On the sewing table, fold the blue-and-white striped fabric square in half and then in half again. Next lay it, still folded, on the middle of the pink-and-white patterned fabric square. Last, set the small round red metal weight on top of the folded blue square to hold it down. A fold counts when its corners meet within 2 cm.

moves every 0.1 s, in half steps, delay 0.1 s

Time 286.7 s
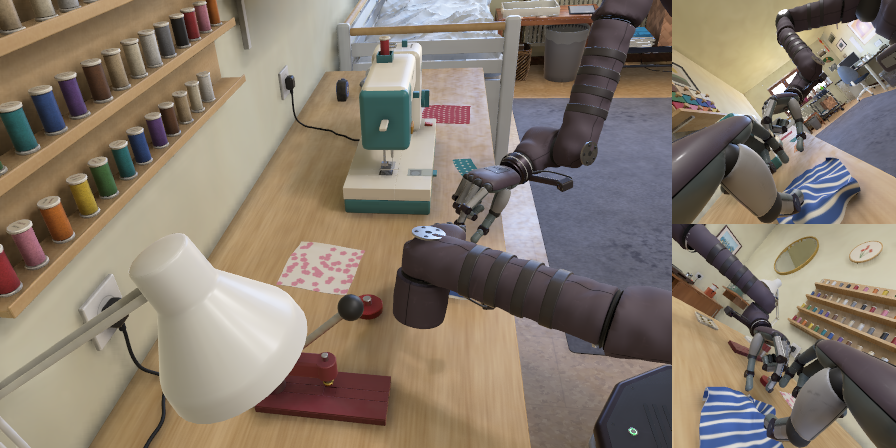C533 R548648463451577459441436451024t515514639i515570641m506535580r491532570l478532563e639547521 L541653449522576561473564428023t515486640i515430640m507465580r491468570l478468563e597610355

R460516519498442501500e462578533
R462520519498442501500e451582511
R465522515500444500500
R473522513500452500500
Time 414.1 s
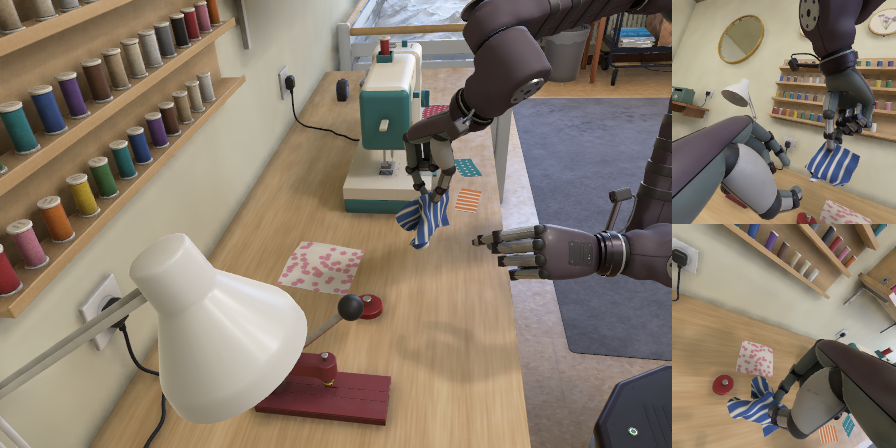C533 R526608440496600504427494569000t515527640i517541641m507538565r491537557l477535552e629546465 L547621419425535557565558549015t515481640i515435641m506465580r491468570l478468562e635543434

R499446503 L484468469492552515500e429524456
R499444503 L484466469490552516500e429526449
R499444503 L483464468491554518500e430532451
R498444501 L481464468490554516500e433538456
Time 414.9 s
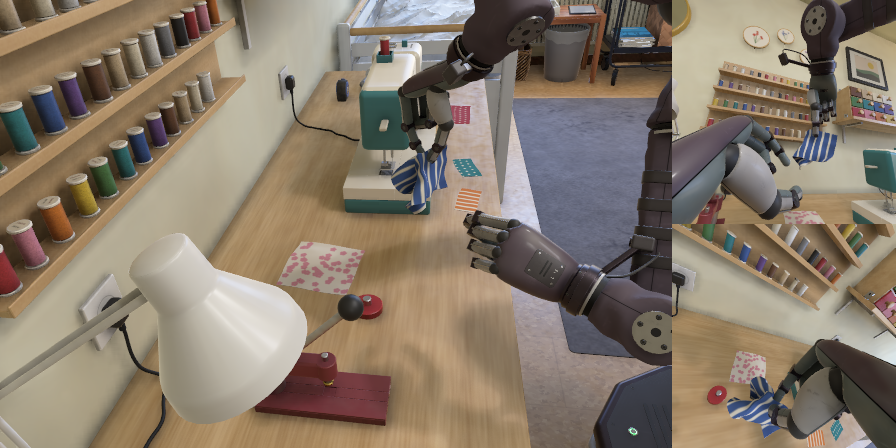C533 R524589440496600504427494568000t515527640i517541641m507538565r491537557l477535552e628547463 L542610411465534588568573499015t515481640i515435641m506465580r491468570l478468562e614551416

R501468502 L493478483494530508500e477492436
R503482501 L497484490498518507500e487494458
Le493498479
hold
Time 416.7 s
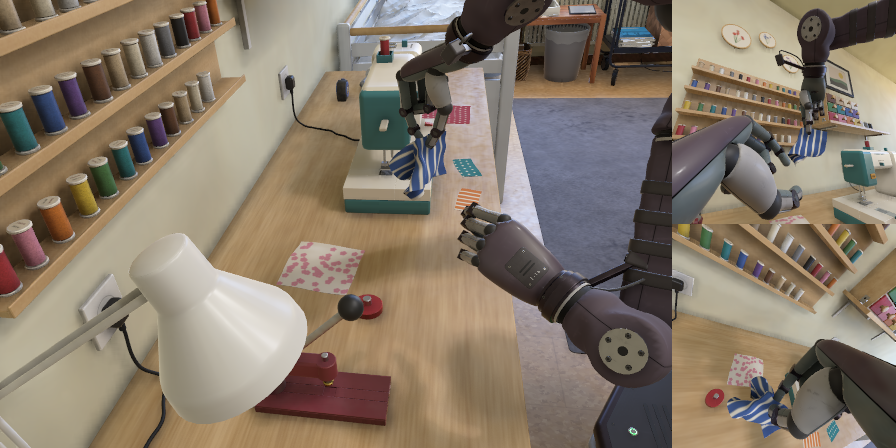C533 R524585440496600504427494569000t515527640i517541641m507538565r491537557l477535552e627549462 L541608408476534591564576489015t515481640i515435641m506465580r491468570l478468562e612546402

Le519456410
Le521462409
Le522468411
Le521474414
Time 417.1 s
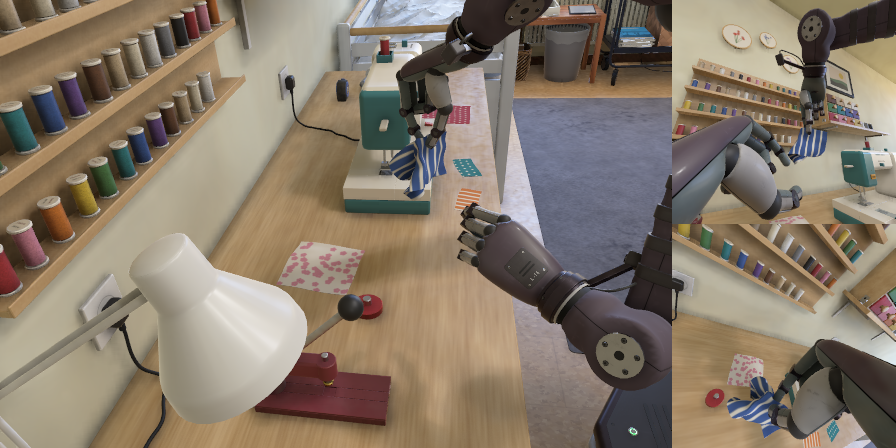C533 R524585440496600504427494569000t515527640i517541641m507538565r491537557l477535552e627549462 L541608409476534591564576489015t515481640i515435641m506465580r491468570l478468562e616539386

Le521480415
Le521486422
L503496501
hold
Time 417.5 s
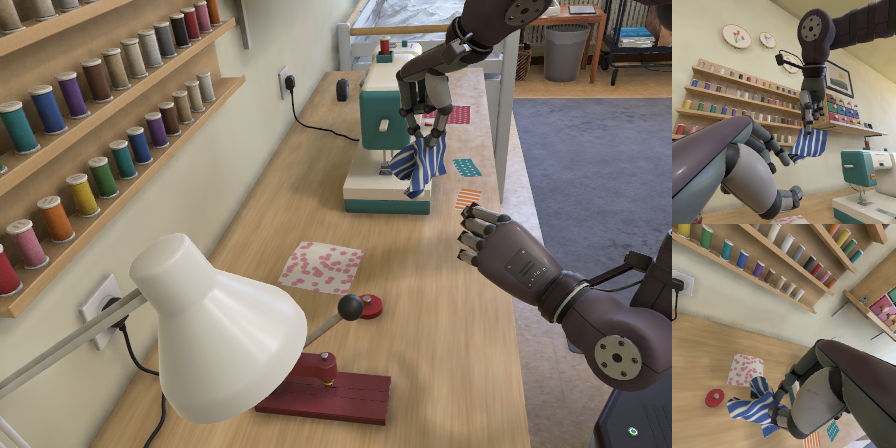C533 R524585440496600504427494568000t515527640i517541641m507538565r491537557l477535552e627549462 L541608408476534591564576489015t515481640i515435641m506465580r491468570l478468562e619536373

hold
hold
hold
hold
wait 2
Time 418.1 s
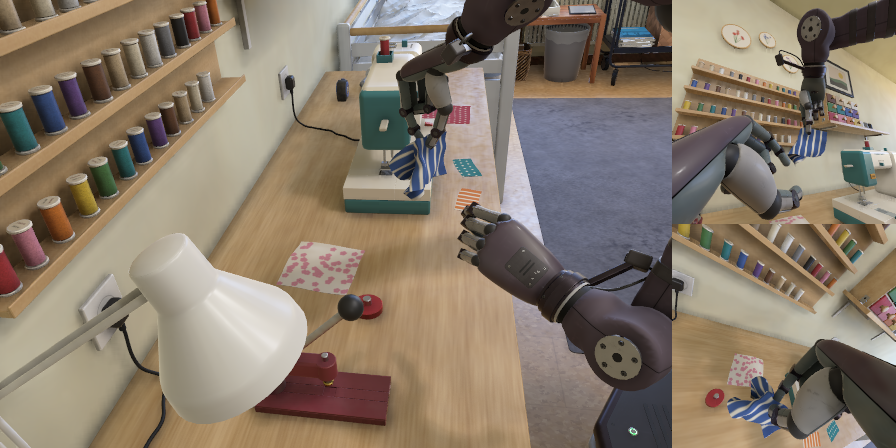C533 R524585440496600504427494568000t515527640i517541641m507538565r491537557l477535552e627549462 L541608408476534591564576488015t515481640i515435641m506465580r491468570l478468562e620536372

hold
L503500501e499500492
L503504501499500498500e499502484
L503508501e500504475
L503514503501500496500e500508466
L504516505503500495500e501512456
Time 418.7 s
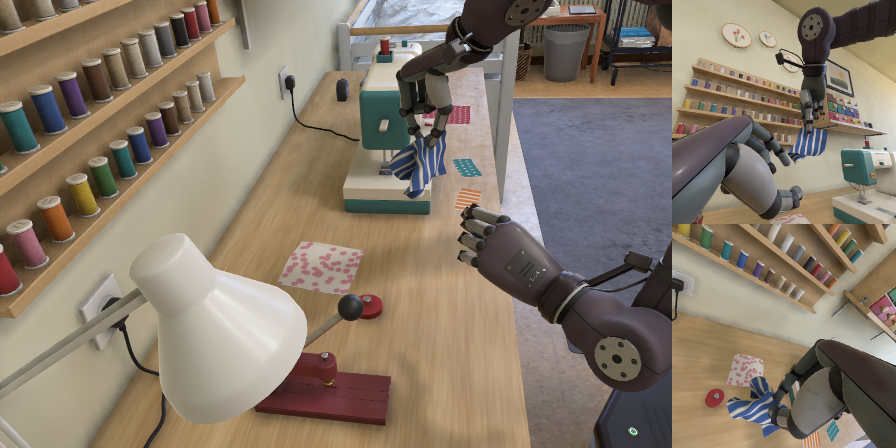C533 R524585440496600504427494568000t515527640i517541641m507538565r491537557l477535552e627548462 L541609409476535591565575488015t515481640i515435641m506465580r491468570l478468562e620537368

L504514505503500495500e505512444
L503508503e510512438
L503502503e513512435
L503496503e517512436
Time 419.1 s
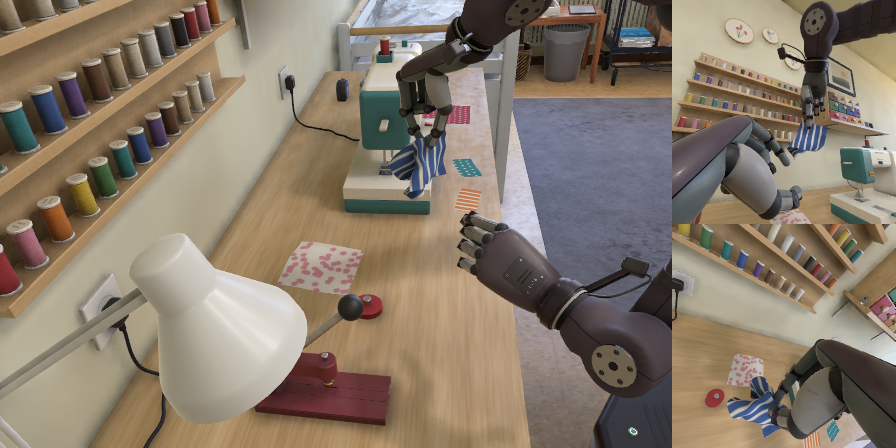C533 R524585440496600504427494568000t515527640i517541641m507538565r491537557l477535552e627549462 L541611409477534591567574489015t515481640i515435641m506465580r491468570l478468562e621538358

L503488501499500503500e520510439
L502482499e522508445
L502480499497500505500e522506451
L502480499497500505500e519506460
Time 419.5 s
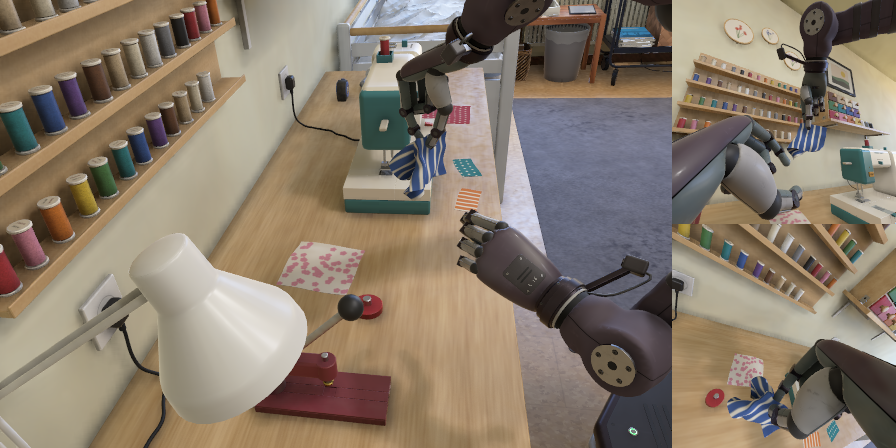C533 R524585440496600504427494568000t515527640i517541641m507538565r491537557l477535552e627549462 L541610409477534591566574489015t515481640i515435641m506465580r491468570l478468562e625540348

L502484499497500505500e516504472
L502488499e509504482
hold
hold
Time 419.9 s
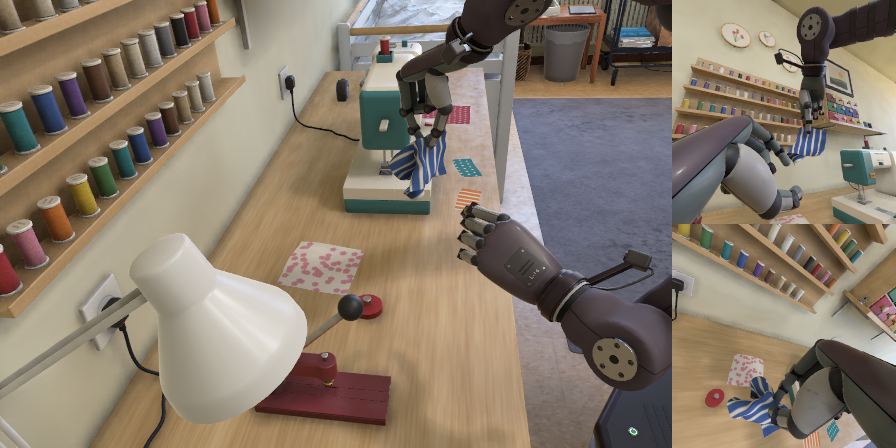C533 R524585440496600504427494569000t515527640i517541641m507538565r491537557l477535552e627549462 L541608409476535591564576488015t515481640i515435641m506465580r491468570l478468562e628540344

hold
hold
Le505508482
Le511518461
Le515526447
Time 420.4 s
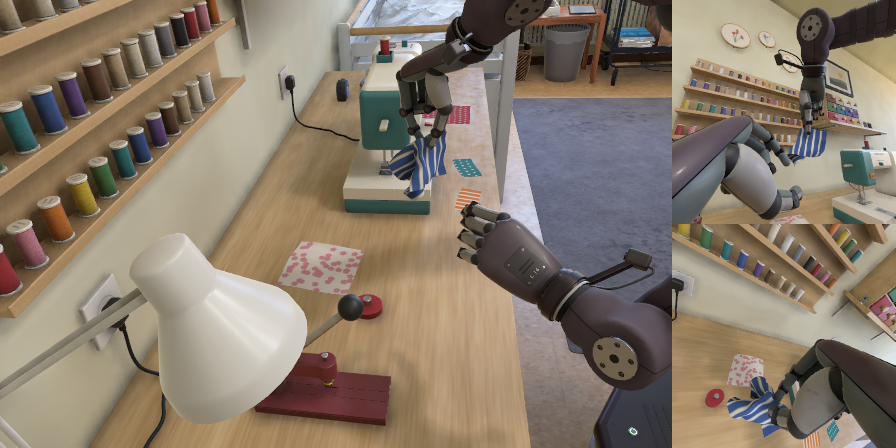C533 R524585440496600504427494568000t515527640i517541641m507538565r491537557l477535552e627549462 L541607409476535591564576488015t515481640i515435641m506465580r491468570l478468562e629541342

Le517530442
Le517534442
Le518540439
Le520544439
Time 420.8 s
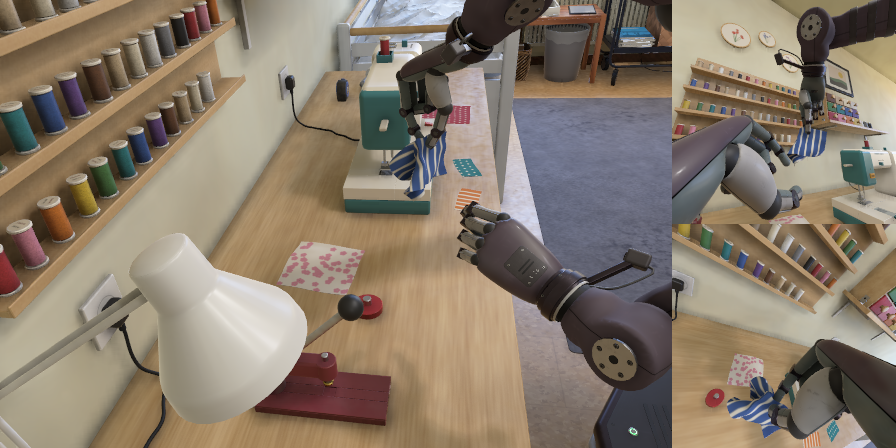C533 R524585440496600504427494569000t515527640i517541641m507538565r491537557l477535552e627549462 L541608409476535591564575488015t515481640i515435641m506465580r491468570l478468562e632547332

Le520550437
Le522558436
Le522564436
Le524574436
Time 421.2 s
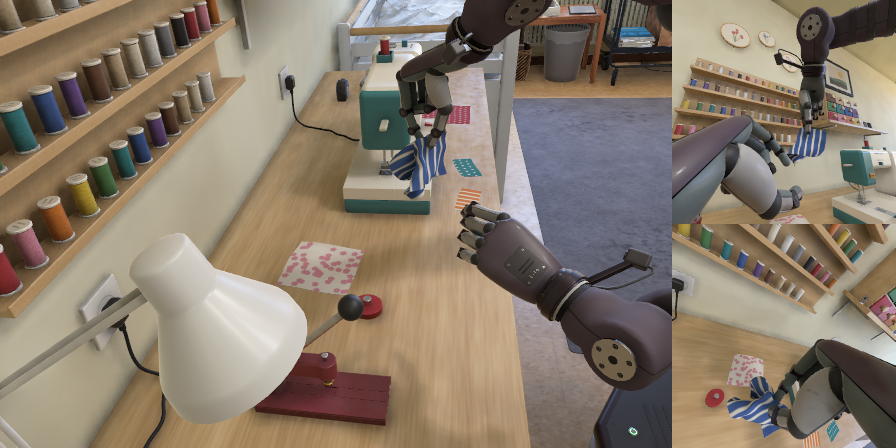C533 R524585440496600504427494568000t515527640i517541641m507538565r491537557l477535552e627549462 L541608409476535591565575488015t515481640i515435641m506465580r491468570l478468562e636556321

Le524580438
Le523590440
Le522598445
L503496501e523606448
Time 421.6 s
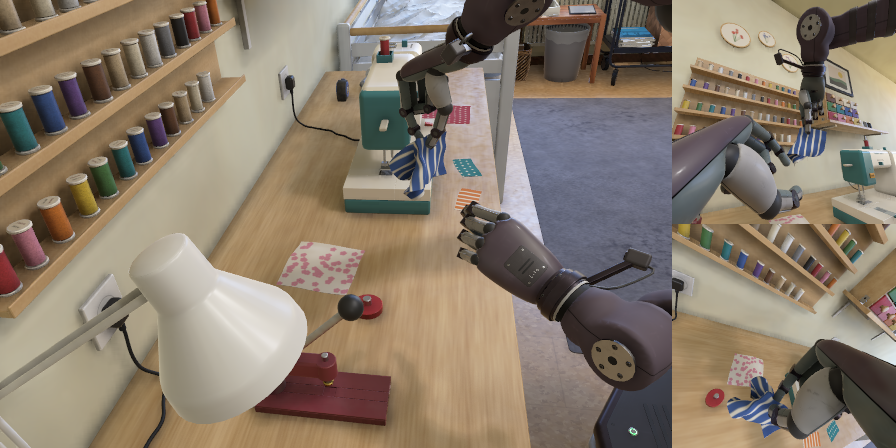C533 R524585440496600504427494568000t515527640i517541641m507538565r491537557l477535552e627549462 L541608409476535591564575488015t515481640i515435641m506465580r491468570l478468562e640571310

Le523614455
Le520616464
Le519614473
Le513612483
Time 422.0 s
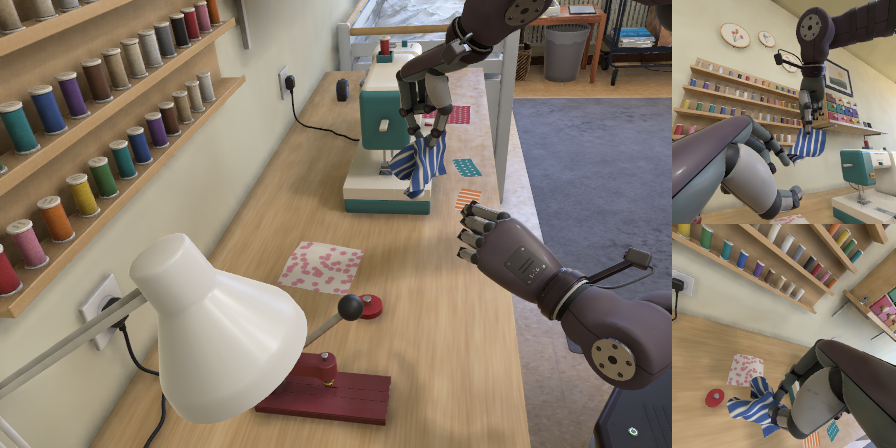C533 R524585440496600504427494568000t515527640i517541641m507538565r491537557l477535552e627549462 L541607409476535591564575488015t515481640i515435641m506465580r491468570l478468562e644590303

Le510608493
Le510594497
Le507580502
Le502562506
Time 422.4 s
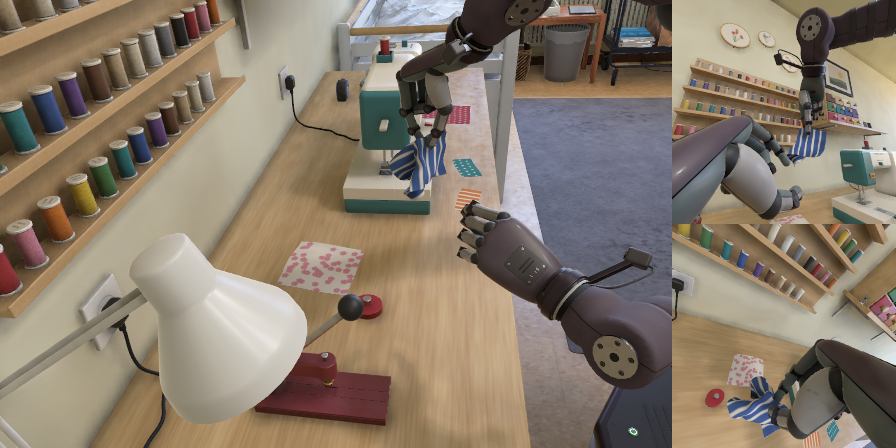C533 R524585440496600504427494569000t515527640i517541641m507538565r491537557l477535552e627549462 L541607409476535591564576488015t515481640i515435641m506465580r491468570l478468562e645607302

L502496499
hold
hold
hold
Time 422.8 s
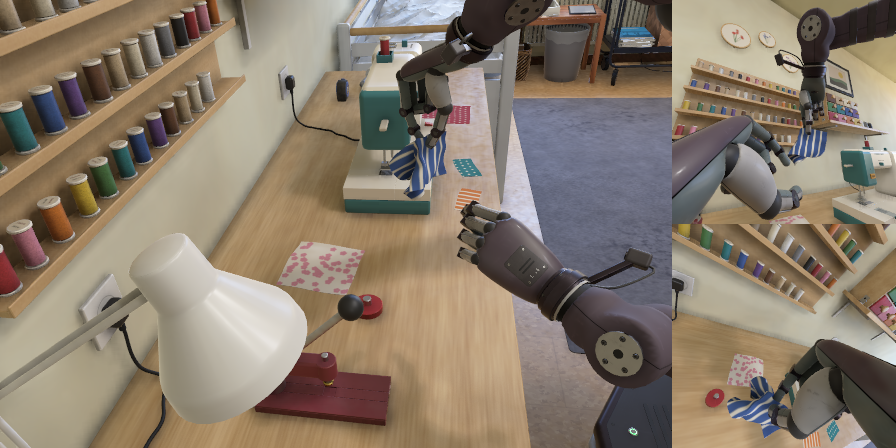C533 R524585440496600504427494568000t515527640i517541641m507538565r491537557l477535552e627548462 L541607409476535591564575488015t515481640i515435641m506465580r491468570l478468562e646611303

L503498503
Le497486499
Le497464497
Le493448498
Re493506498 Le493434498
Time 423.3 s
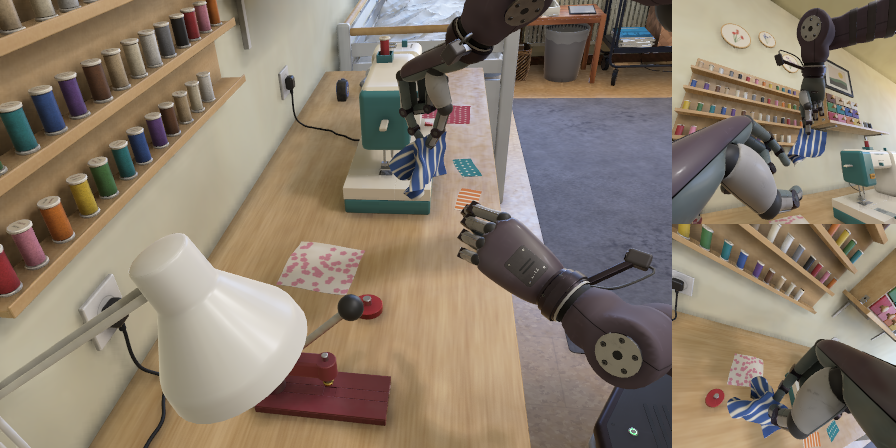C533 R524585440496600504427494569000t515527640i517541641m507538565r491537557l477535552e627548462 L541607409476534591564576488015t515481640i515435641m506465580r491468570l478468562e645607302

Re494508500 Le492426501
Le489414506
R503498503500500500500 Le488408510
Le488408514
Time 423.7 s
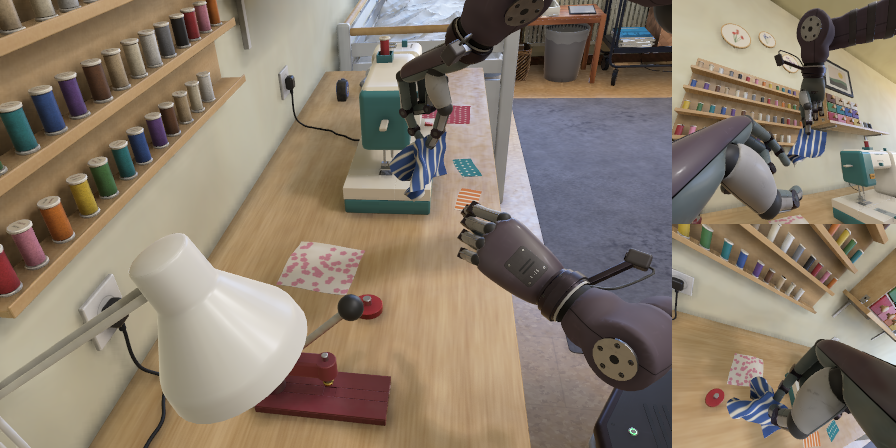C533 R524585440496600504427494569000t515527640i517541641m507538565r491537557l477535552e627549463 L541607409476534591564576488015t515481640i515435641m506465580r491468570l478468562e644593303

L503498503e484408522
L503498503501498502500e485416524
L504498511506492506500e483448520
L505498522512484511500e484496509
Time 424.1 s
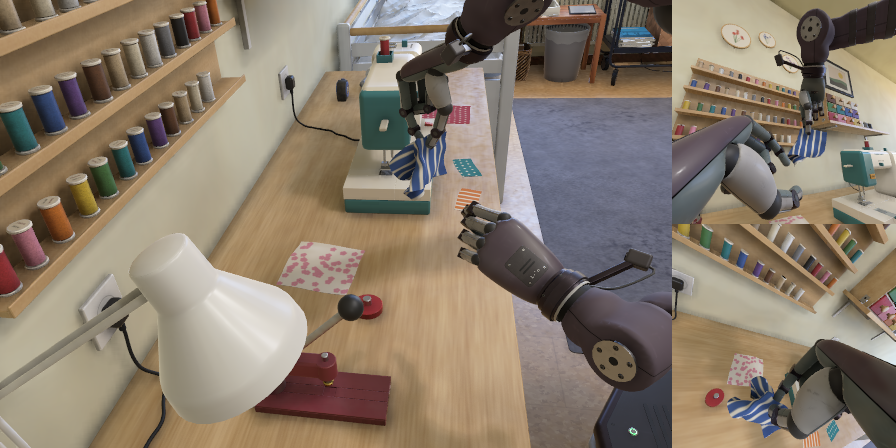C533 R524585440496600504427494569000t515527640i517541641m507538565r491537557l477535552e627549463 L541607409475534591564576489015t515481640i515435641m506465580r491468570l478468562e642579306

L509500535522476516500e481544500
L512502544528468521500e468570504
L513502553533462525500
L512502557534460527500
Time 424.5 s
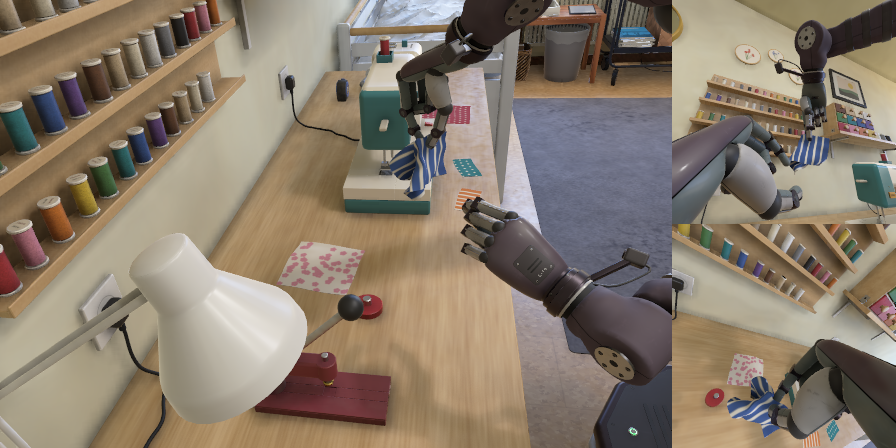C533 R524585440496600504427494568000t515527640i517541641m507538565r491537557l477535552e627549463 L541607415459518590556582509015t515481640i515435641m506465580r491468570l478468562e637588307

L511504560534458527500
L509504560536458526500
L509504562536458526500
L509504562536458528500
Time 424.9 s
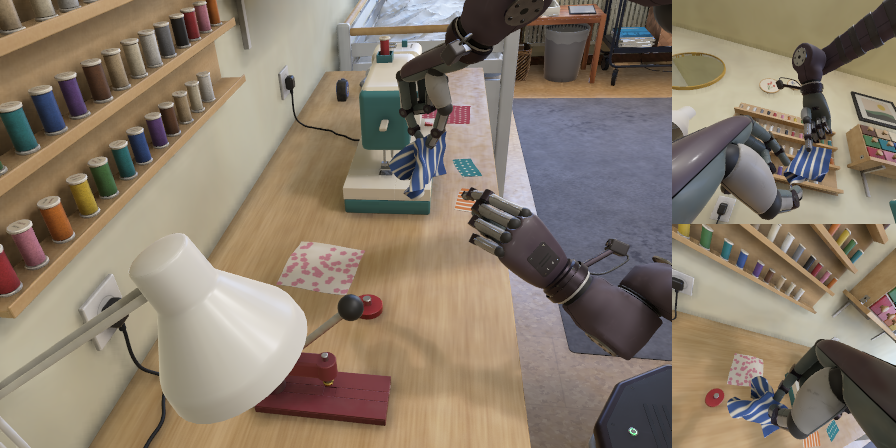C533 R524585440496600504427494568000t515527640i517541641m507538565r491537557l477535552e627549463 L541606424437491577536585539015t515481640i515435641m506465580r491468570l478468562e625611315

L508504558534462527500
L509504554531466524500
L508502544525472519500
L507500536519478515500
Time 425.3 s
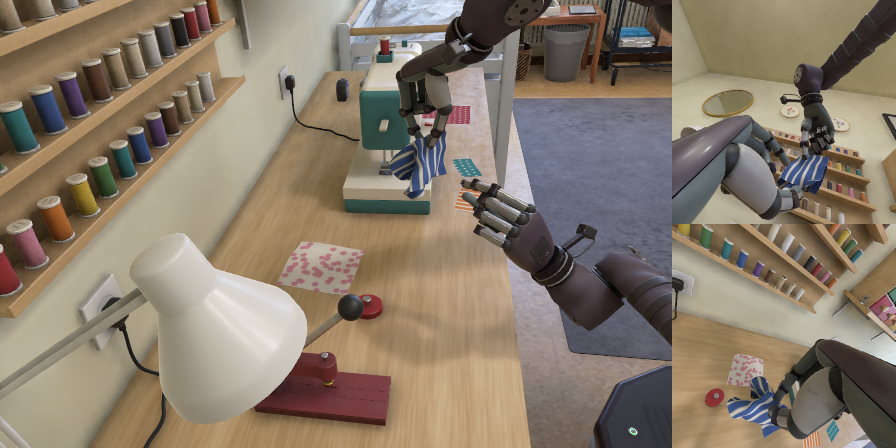C533 R524585440496600504427494568000t515527640i517541641m507538565r491537557l477535552e627549463 L542605433425467558512579560016t515481640i515435641m506465580r491468570l478468562e616631332

L505500522513486508500
hold
hold
hold
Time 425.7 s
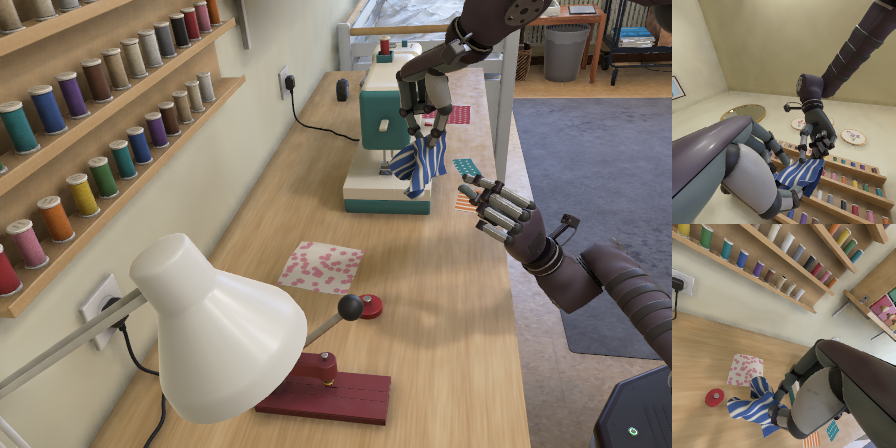C533 R524585440496600504427494569000t515527640i517541641m507538565r491537557l477535552e627549463 L542605436422460549503574567016t515481640i515435641m506465580r491468570l478468562e613636339

L485492513
L472488524
L464482531
L465480528
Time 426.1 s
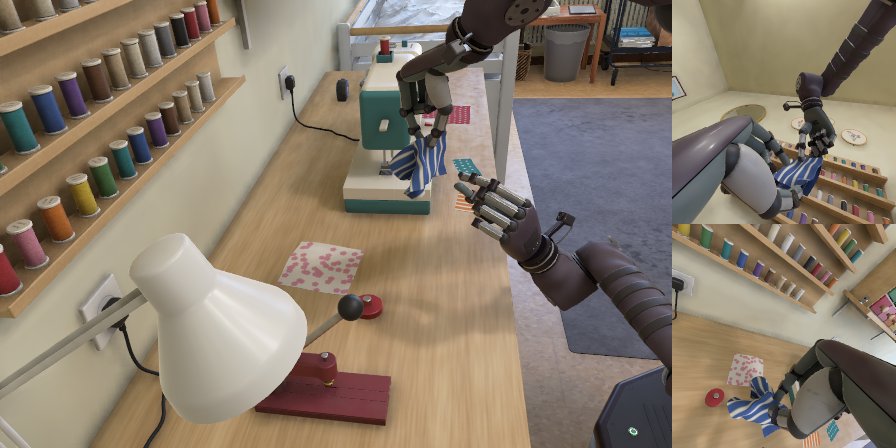C533 R524585440496600504427494569000t515527640i517541641m507538565r491537557l477535552e627549463 L539604438423459549503574567016t515481640i515435641m506465580r491468570l478468562e611635342

L469480522
L476484518
L483488514
L489492512
